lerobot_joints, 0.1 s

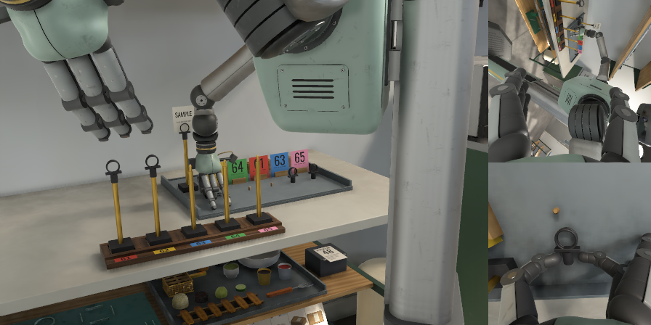R joints 78 58 -119 69 -51 7 -30, 498 -524 11, 0 0 -100, -70 72 0, 23, tips 0 -22 129, 23 103 129, 0 20 131, -23 99 132. L joints 55 143 -61 129 -40 85 -132, 206 366 495, 11 -87 -47, 24 -44 87, 126, tips 0 76 145, 23 -74 147, 0 -74 147, -23 -74 147. Torso joints 896. Base. Camera -89 827 527, 32 -91 -27, -95 -32 -3
{"right_j1.pos": 78.1, "right_j2.pos": 58.3, "right_j3.pos": -119.0, "right_j4.pos": 68.6, "right_j5.pos": -50.7, "right_j6.pos": 7.3, "right_j7.pos": -29.7, "right_grip.pos": 19, "right_thumb_x.pos": 0.0, "right_thumb_y.pos": -21.5, "right_thumb_z.pos": 129.1, "right_index_x.pos": 23.0, "right_index_y.pos": 102.6, "right_index_z.pos": 129.1, "right_middle_x.pos": 0.0, "right_middle_y.pos": 19.7, "right_middle_z.pos": 130.7, "right_ring_x.pos": -23.0, "right_ring_y.pos": 99.0, "right_ring_z.pos": 132.3, "left_j1.pos": 55.3, "left_j2.pos": 142.5, "left_j3.pos": -61.4, "left_j4.pos": 129.1, "left_j5.pos": -40.0, "left_j6.pos": 84.8, "left_j7.pos": -131.7, "left_grip.pos": 100, "left_thumb_x.pos": 0.0, "left_thumb_y.pos": 75.7, "left_thumb_z.pos": 144.9, "left_index_x.pos": 23.0, "left_index_y.pos": -74.0, "left_index_z.pos": 146.6, "left_middle_x.pos": 0.0, "left_middle_y.pos": -74.0, "left_middle_z.pos": 146.6, "left_ring_x.pos": -23.0, "left_ring_y.pos": -74.0, "left_ring_z.pos": 146.6, "t1.pos": 895.6, "forward.pos": 0.0, "left.pos": 0.0, "turn_left.pos": 0.0}

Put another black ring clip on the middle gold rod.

{"right_j1.pos": 78.0, "right_j2.pos": 58.1, "right_j3.pos": -119.0, "right_j4.pos": 68.2, "right_j5.pos": -50.6, "right_j6.pos": 7.5, "right_j7.pos": -29.7, "right_grip.pos": 18, "right_thumb_x.pos": 0.0, "right_thumb_y.pos": -21.4, "right_thumb_z.pos": 129.1, "right_index_x.pos": 23.0, "right_index_y.pos": 103.0, "right_index_z.pos": 129.3, "right_middle_x.pos": 0.0, "right_middle_y.pos": 19.6, "right_middle_z.pos": 130.9, "right_ring_x.pos": -23.0, "right_ring_y.pos": 103.3, "right_ring_z.pos": 128.1, "left_j1.pos": 55.4, "left_j2.pos": 142.5, "left_j3.pos": -61.4, "left_j4.pos": 129.1, "left_j5.pos": -40.0, "left_j6.pos": 84.8, "left_j7.pos": -131.7, "left_grip.pos": 100, "left_thumb_x.pos": 0.0, "left_thumb_y.pos": 75.7, "left_thumb_z.pos": 144.9, "left_index_x.pos": 23.0, "left_index_y.pos": -74.1, "left_index_z.pos": 146.5, "left_middle_x.pos": 0.0, "left_middle_y.pos": -74.1, "left_middle_z.pos": 146.5, "left_ring_x.pos": -23.0, "left_ring_y.pos": -74.1, "left_ring_z.pos": 146.5, "t1.pos": 895.6, "forward.pos": 0.0, "left.pos": -0.1, "turn_left.pos": 0.0}
